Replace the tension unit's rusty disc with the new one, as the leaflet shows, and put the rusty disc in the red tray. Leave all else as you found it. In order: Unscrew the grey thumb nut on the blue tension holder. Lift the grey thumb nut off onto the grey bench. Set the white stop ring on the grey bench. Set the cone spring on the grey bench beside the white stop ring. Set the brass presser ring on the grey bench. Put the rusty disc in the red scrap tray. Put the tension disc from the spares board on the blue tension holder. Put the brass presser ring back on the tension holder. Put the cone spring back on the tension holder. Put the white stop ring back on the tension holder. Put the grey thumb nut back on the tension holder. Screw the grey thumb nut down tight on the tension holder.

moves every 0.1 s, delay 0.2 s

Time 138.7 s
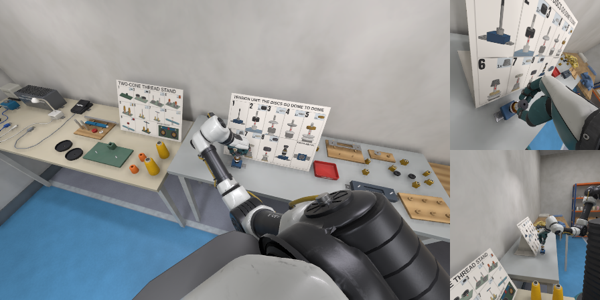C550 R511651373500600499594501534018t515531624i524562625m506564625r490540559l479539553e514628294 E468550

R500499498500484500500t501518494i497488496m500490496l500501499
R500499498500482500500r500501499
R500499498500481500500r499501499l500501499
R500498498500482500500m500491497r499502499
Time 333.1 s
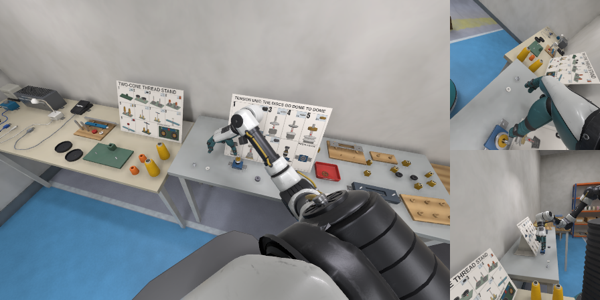C550 R495647374501600499401501516096t516490623i522604625m506600626r490540566l479539560e551621304 E468550

hold
hold
R492499498501499500500t500503501i500497501m500498500
R484499498t500507502i500493502m500495500
R476500497i500493501
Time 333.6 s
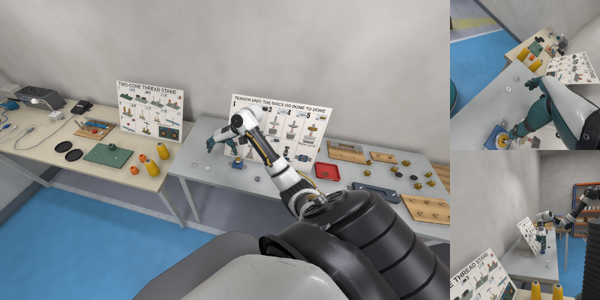C550 R495647374501600499401501516096t515488623i524606624m506606625r490540566l479539560e551621304 E468550

R473501497500499500500t500507501i500494501m500495500
R470504496i500496500m500495500
R470505497501498500500t500509500i500491500m500490500
R470507497t500501500i500499500m500499500
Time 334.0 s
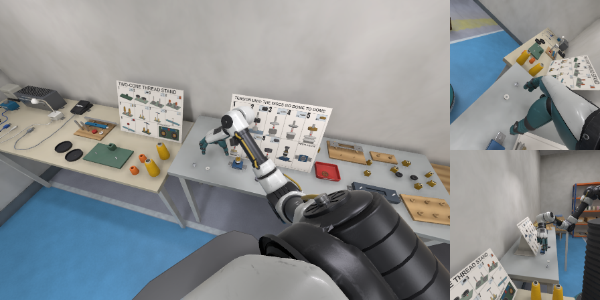C550 R485648373500600499401501514088t516496625i524598626m506600625r490540566l479539560e542624304 E468550

R470508497t500505500i500499500m500498500r500500498l500500498
R471509496t499507500i500492500m500491500r501500500l500499500
R473510497500499500500t499510500m500488500r500500501l500500501
R476511498t500509500i500491500m500488500r500500501l500500501
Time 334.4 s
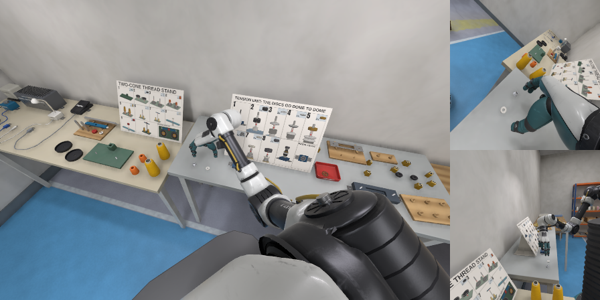C550 R474652372501600500401501513078t515501625i524594626m506595625r490540565l479539559e528626302 E468550

R479512499t500508500i500490500m500488500
R482514499t500508500i500489500m500493500
R485515499t500508500i500489500m500495500
R487514499t500508500m500495500
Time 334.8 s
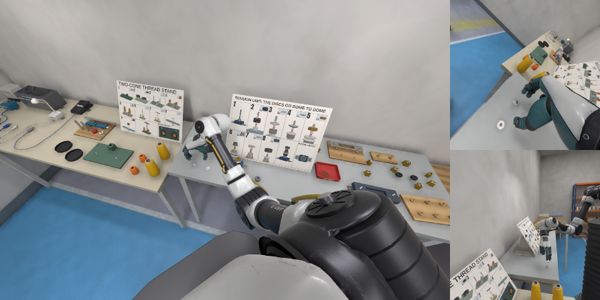C550 R465657372501600499401501512051t515513625i524580626m506578625r490540566l479539560e517625301 E468550

R490511499t500503500m500495500
R494506499t500500499i500499499m500499499
Rt500502500m500498500
Rt500502500
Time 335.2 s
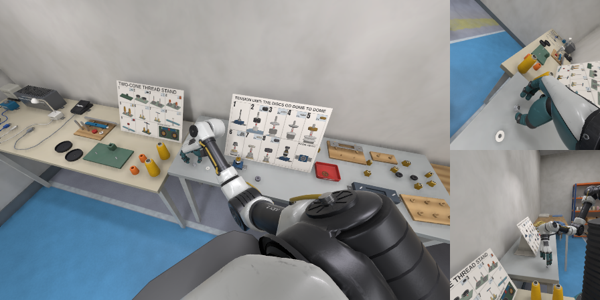C550 R460663373501600499401501512037t515520625i523571626m506573625r490540566l479539560e513625300 E468550

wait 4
R500498499
hold
hold
R501500500
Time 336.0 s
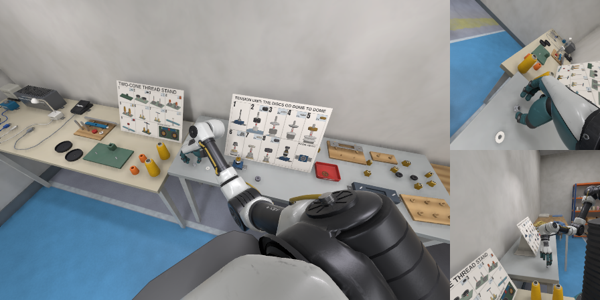C550 R460663373501600500401501512034t515522625i523571625m506571625r490540566l479539560e512625300 E468550

R501502501
R502504501
R501504501
R501506500
R500507500
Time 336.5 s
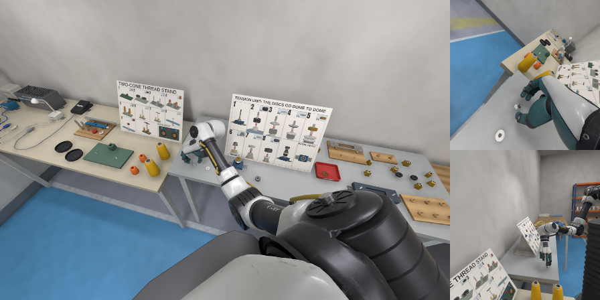C550 R461664374501600500401501512034t515522625i523571625m506571625r490540566l479539560e513624300 E468550

R500508499
R499507499
R499507498
R499505498
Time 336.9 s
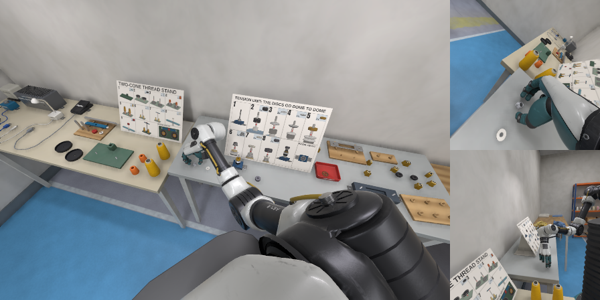C550 R461668374501600500401501512034t515522625i523571625m506571625r490540566l479539560e513624300 E468550

R500502499
R500500499
hold
hold
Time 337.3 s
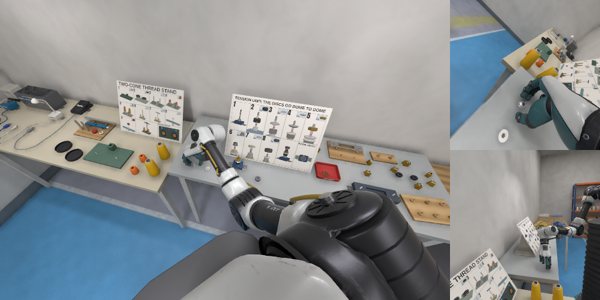C550 R461670374501600500401501512034t515522625i523571625m506571625r490540566l479539560e513625300 E468550

Rt500506500i500496501m500495500
hold
Rt500507500i500495500m500495500
Rt500506500i500493500m500495500
Rt500506500i500493500m500495500
Rt500506500i500494500m500495500
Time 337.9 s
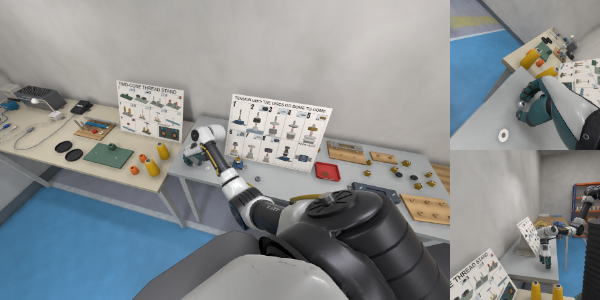C550 R461670374501600500401501512025t515527625i523567626m506566625r490540566l479539560e513625300 E468550

Rt500507500i500493500m500495500
Rt500507500i500493500m500495500
Rt500508499i500493499m500495499
Rt500505498i500497499m500499499
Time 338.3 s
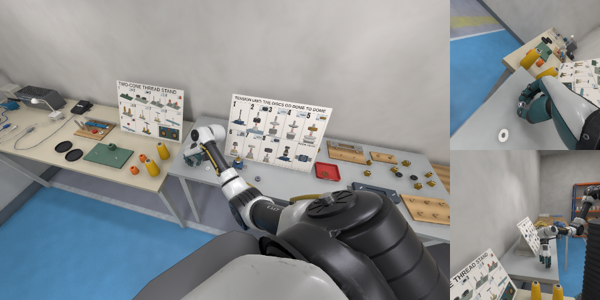C550 R461670374501600500401501512012t515533625i524559626m506560626r490540566l479539560e513625300 E468550

Rt501509497i499496498m500497498r500500499l500500499
Rt501512496i499495498m500496498r500500497l501500497
Rm500495498
Rr500500497l501501497
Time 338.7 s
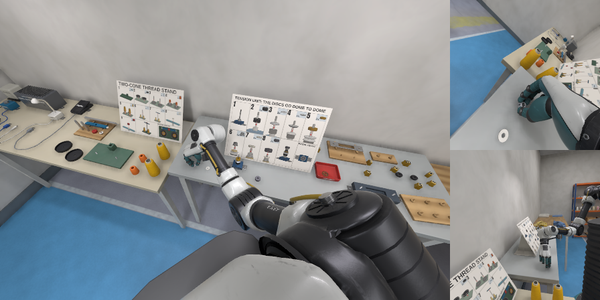C550 R461670374501600500401501512008t515534625i524556626m506559625r490540566l479539560e513625300 E468550

Rr500500497l501500497
hold
Rr500500497l500500498
hold
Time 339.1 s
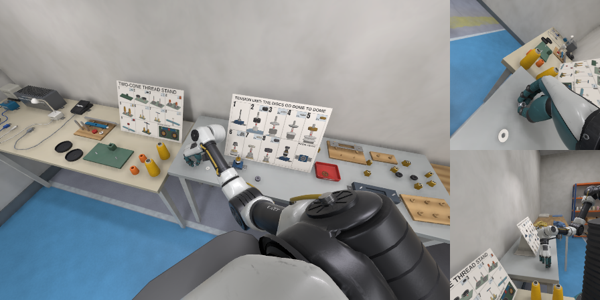C550 R461670374500600500401501512007t515535625i525555626m506559626r490540562l479540556e513625300 E468550

Rr500501497l500500498
hold
Rt502511497r500501498l500501498
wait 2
R500497499i498495498r499501499l500501499
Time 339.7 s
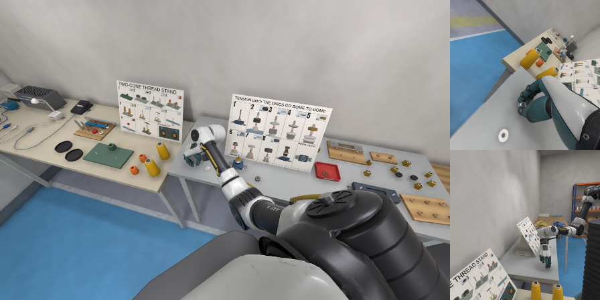C550 R461670374500600500401501512007t515535625i525555626m506559626r490541558l479540552e513625300 E468550

R500496498
R499494499
R499493499t501509497i499496499m500494497r500502499l500501500
R499491499
